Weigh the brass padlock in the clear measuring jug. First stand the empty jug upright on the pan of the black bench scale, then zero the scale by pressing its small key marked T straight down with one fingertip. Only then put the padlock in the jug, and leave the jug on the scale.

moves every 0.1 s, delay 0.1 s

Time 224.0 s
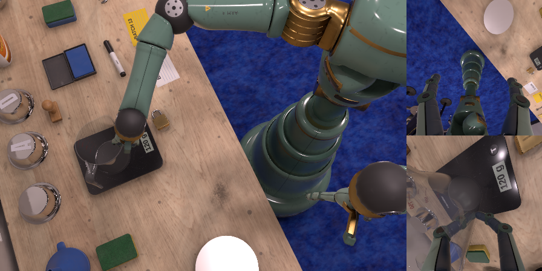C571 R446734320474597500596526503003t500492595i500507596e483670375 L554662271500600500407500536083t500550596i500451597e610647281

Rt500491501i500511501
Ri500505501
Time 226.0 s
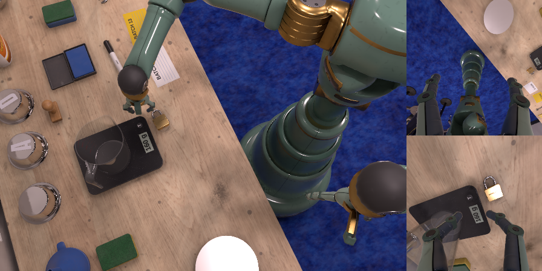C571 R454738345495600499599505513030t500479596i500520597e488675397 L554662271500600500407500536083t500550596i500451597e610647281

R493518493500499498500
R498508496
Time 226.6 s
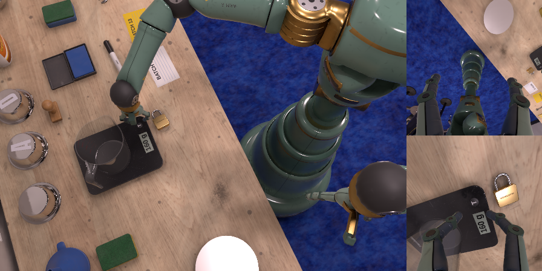C571 R450747343500600499599500515030t500479597i500520597e485674387 L554662271500600500407500536083t500550596i500451597e610647281

hold
Rt500503501i500499500
Rt500513502i500497503
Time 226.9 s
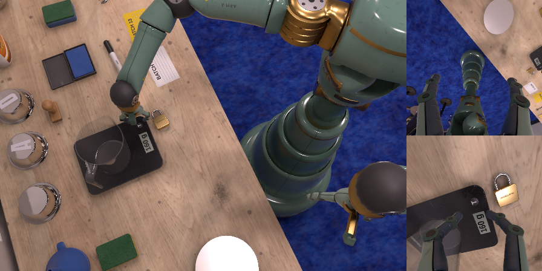C571 R450747343500600500599500515030t500479597i500520597e485674387 L554662271500600500407500536083t500550596i500451597e610647281

Rt500527500i500492504
Rt500537493i500489505
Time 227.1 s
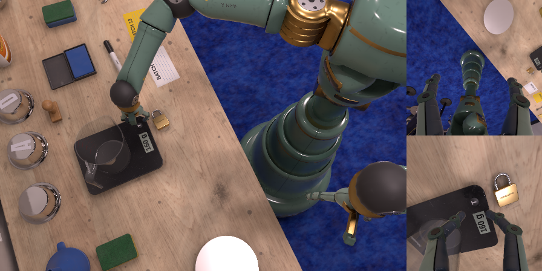C571 R450747343500600499599500515022t500486598i500520599e485674387 L554662271500600500407500536083t500550596i500451597e610647281

Rt500535488i500488503
Rt500521490i500492501
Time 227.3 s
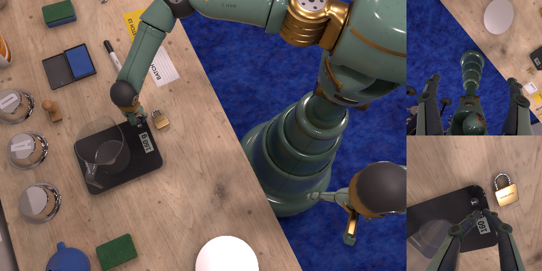C571 R450747343500600499599500515000t500509596i500515602e485674387 L554662271500600500407500536083t500550596i500451597e610647281

Ri500492500
Rt500506496i500494499
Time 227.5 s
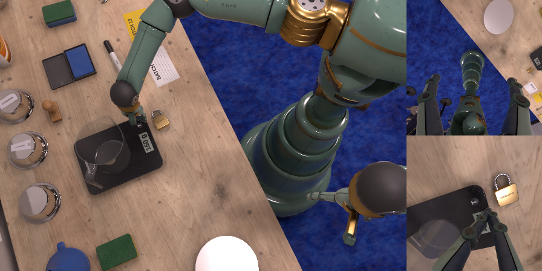C571 R450747343500600499599500515000t500515594i500520604e485674387 L554662271500600500407500536083t500550596i500451597e610647281

Rt500503497i500484494
Rt500494502i500483483
Rt500489502i500487472
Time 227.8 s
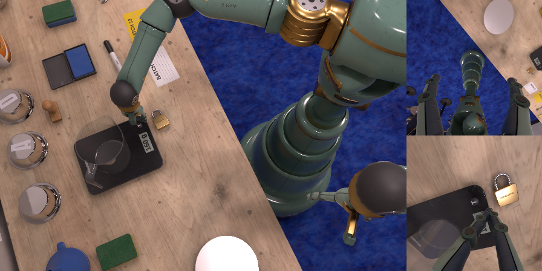C571 R450747343500600499599500515000t500514595i500519603e485674387 L554662271500600500407500536083t500550596i500451597e610647281

Rt500488501i500490471
Rt500492500
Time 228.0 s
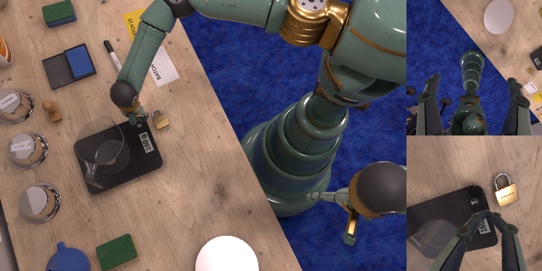C571 R450747343500600499599500515000t500509597i500515595e485674387 L554662271500600500407500536083t500550596i500451597e610647281

Rt500496500i500500492
Rt500498500i500501498
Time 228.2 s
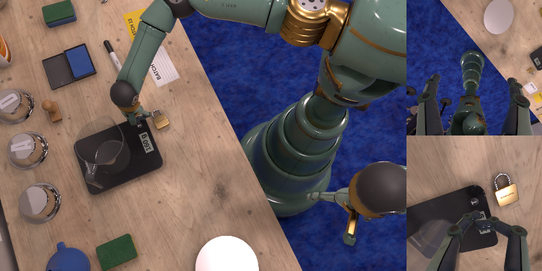C571 R450747343500600499599500515000t500502597i500506575e485674387 L554662271500600500407500536083t500550596i500451597e610647281

Ri500501498
R501504501
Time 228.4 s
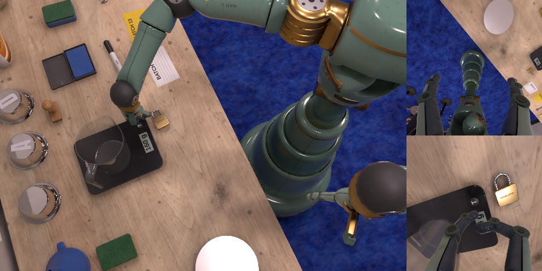C571 R450747343500600499599500515000t500500597i500507573e485674387 L554662271500600500407500536083t500550596i500451597e610647281

R500512501501500500500
R500517500e499507485
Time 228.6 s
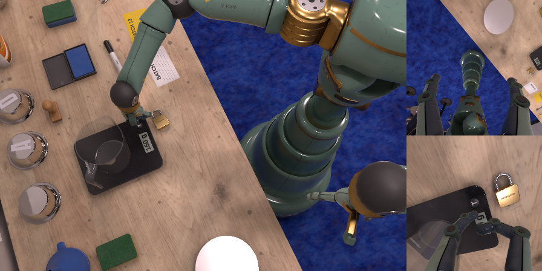C571 R450749343500600500599500515000t500500597i500507571e485674387 L554662271500600500407500536083t500550596i500451597e610647281

R500517500
R501514501
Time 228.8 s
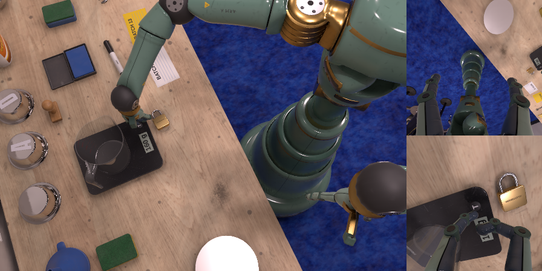C571 R450753342500600501599500515000t500500597i500507571e484675384 L554662271500600500407500536083t500550596i500451597e610647281

R501509501
R502505501
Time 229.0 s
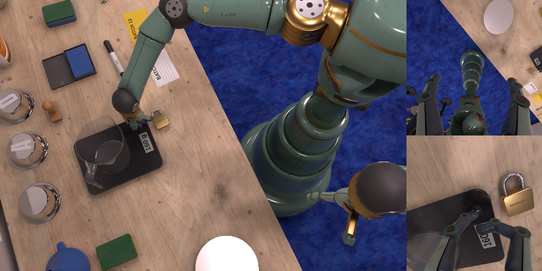C571 R449756342500600500599500515000t500500597i500507571e484676382 L554662271500600500407500536083t500550596i500451597e610647281

hold
R502497501
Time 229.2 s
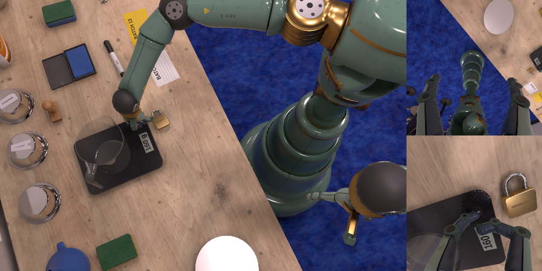C571 R449757342500600500599500515000t500501596i500507571e484676381 L554662271500600500407500536083t500550596i500451597e610647281

R502489501
R502487501
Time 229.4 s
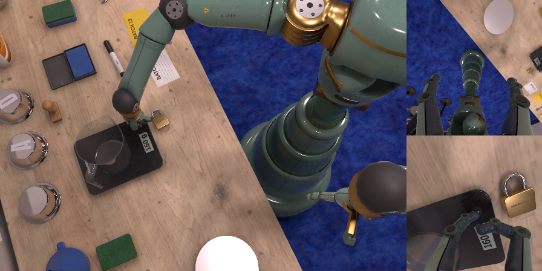C571 R449756343500600500599500515000t500501596i500507571e484676381 L554662271500600500407500536083t500550596i500451597e610647281

R502492501
hold
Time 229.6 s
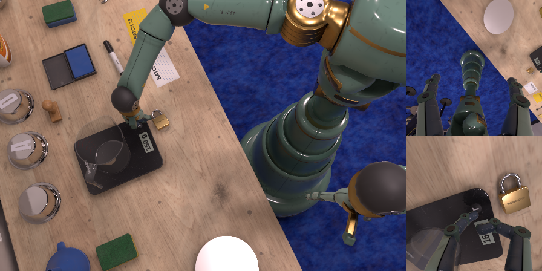C571 R449753343500600500599500515000t500500597i500507571e484675383 L554662271500600500407500536083t500550596i500451597e610647281

hold
R504484501500498500500
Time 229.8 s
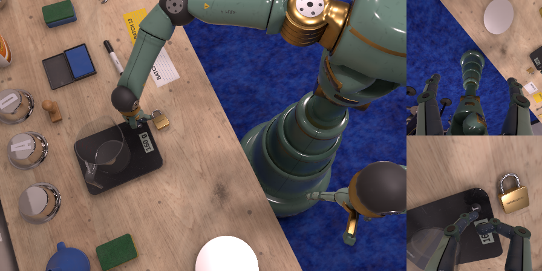C571 R449753343500600500599500515000t500500597i500507571e484675383 L554662271500600500407500536083t500550596i500451597e610647281

R509472501500495499500
R518476503500489500500
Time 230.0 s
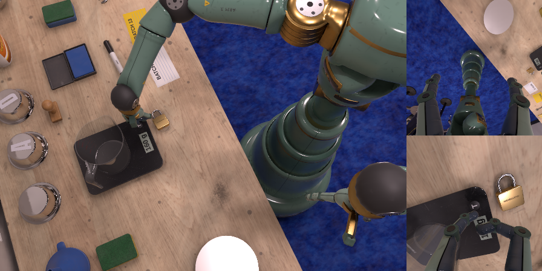C571 R450749343500600500599500517000t500500597i500507571e484675385 L554662271500600500407500536083t500550596i500451597e610647281

R527487504500484500500
R531497504500482500500
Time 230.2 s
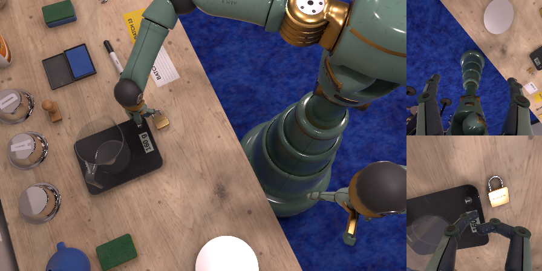C571 R455745343500600501596500527000t500500597i500507571e485674390 L554662271500600500407500536083t500550596i500451597e610647281

R529503503500483500500
R523504503500486500500
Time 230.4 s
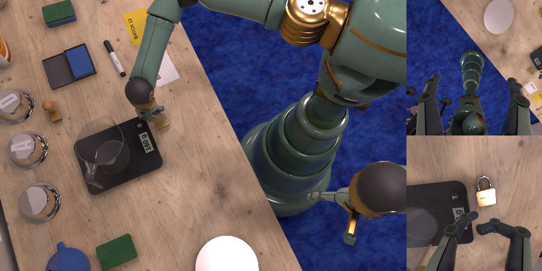C571 R461745344500600501592500539000t500500597i500507571e487674394 L554662271500600500407500536083t500550596i500451597e610647281

R516503502499490500500
R509501502
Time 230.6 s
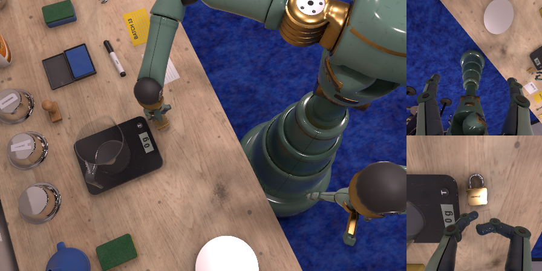C571 R465746344500600500588500548000t500500597i500507571e487674396 L554662271500600500407500536083t500550596i500451597e610647281

R504500501500499499500
hold
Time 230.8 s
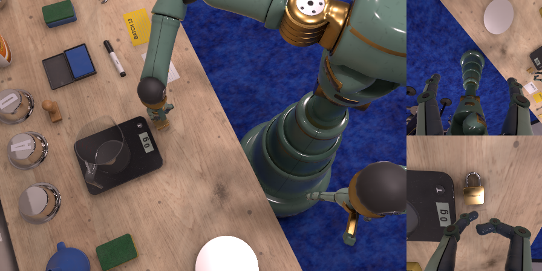C571 R466746345500600500587500550000t500500597i500507571e488674397 L554662271500600500407500536083t500550596i500451597e610647281

hold
Ri500500501
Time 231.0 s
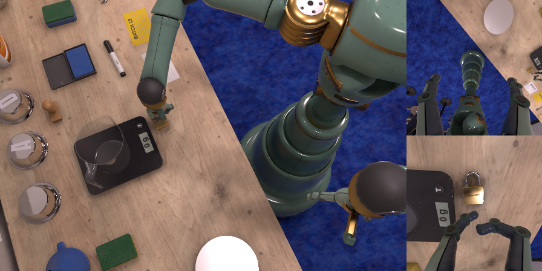C571 R466747344501600500587499550000t500500597i500507571e487674396 L554662271500600500407500536083t500550596i500451597e610647281

Rt500493503i500502508
Rt500477505i500513521
Rt500464503i500531525
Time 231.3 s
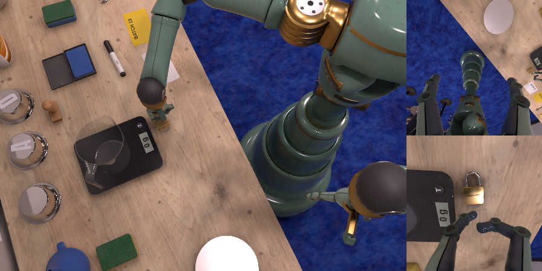C571 R466747344501600500587499550001t500496598i500508576e487674396 L554662271500600500407500536083t500550596i500451597e610647281

Rt500463499i500537517
Ri500527506
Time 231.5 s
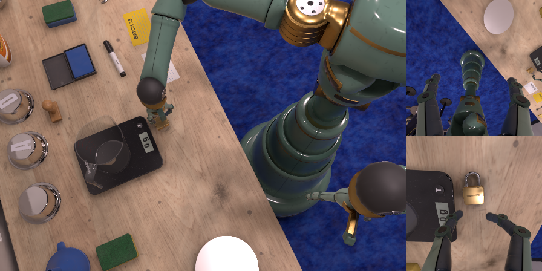C571 R466747344501600500587499550043t500473602i500527596e487674396 L554662271500600500407500536083t500550596i500451597e610647281

Rt500484495
Ri500507499
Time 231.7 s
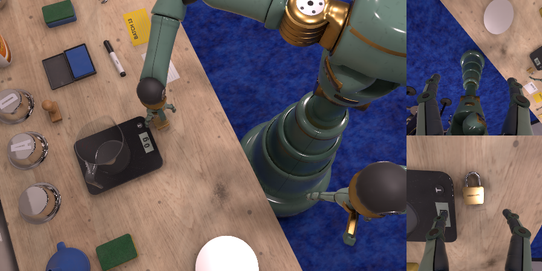C571 R466746344501600500587499550077t500457599i500544598e487674396 L554662271500600500407500536083t500550596i500451597e610647281

Ri500504499
R502500501t500502499i500495499
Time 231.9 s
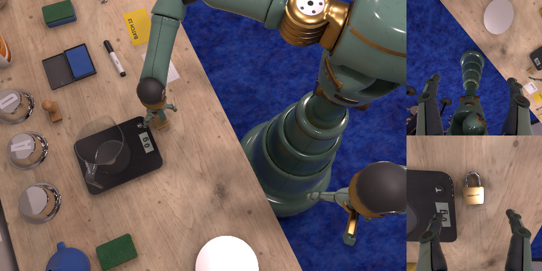C571 R466746344501600500587499550083t500452597i500548597e487674396 L554662271500600500407500536083t500550596i500451597e610647281

R502510501500499501500t500512500i500489500
R501520501t500513500i500489500
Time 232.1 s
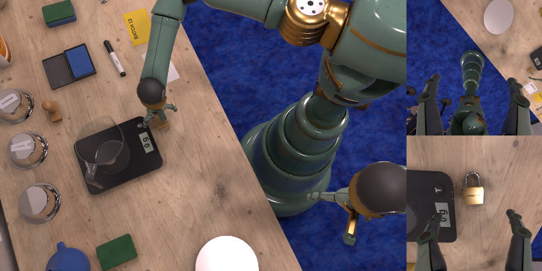C571 R466748345501600500586499550076t500456597i500542597e487674396 L554662271500600500407500536083t500550596i500451597e610647281

R501523501500499501500t500511500i500490500
R501521501t500507500i500496500
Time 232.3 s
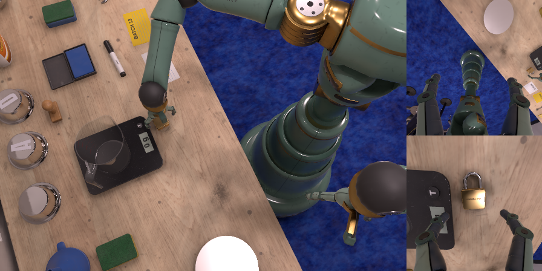C571 R466754345500600500586500551062t500464597i500536597e486674393 L554662271500600500407500536083t500550596i500451597e610647281

R502519501t500505500i500496500
R502516501i500496500
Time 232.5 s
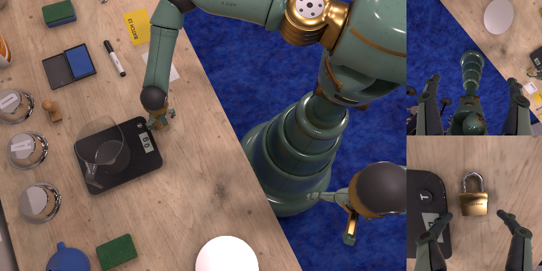C571 R466757345500600500586500551057t500467597i500535597e486675392 L554662271500600500407500536083t500550596i500451597e610647281

R501509501t500498500
Rt500499500
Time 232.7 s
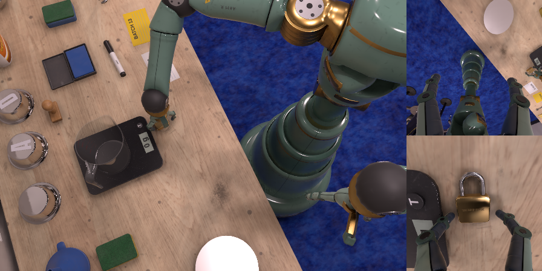C571 R466760345500600500586500551052t500469597i500532597e485676389 L554662271500600500407500536083t500550596i500451597e610647281

Ri500497500
Rt500509499i500484498
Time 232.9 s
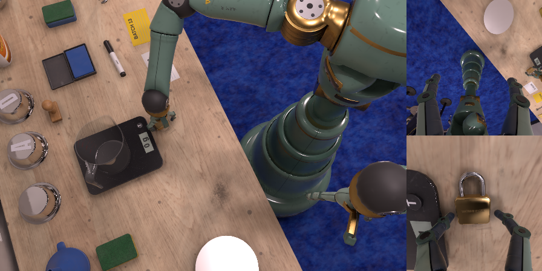C571 R466761345500600500586500551052t500468597i500531597e485676389 L554662271500600500407500536083t500550596i500451597e610647281

Rt500519497i500471493
Rt500529491i500461482
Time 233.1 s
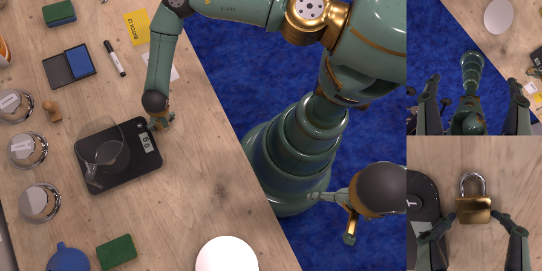C571 R466761345500600500586500551039t500473596i500523597e485676389 L554662271500600500407500536083t500550596i500451597e610647281

Rt500526490i500466481
R502496501t500530487i500464478
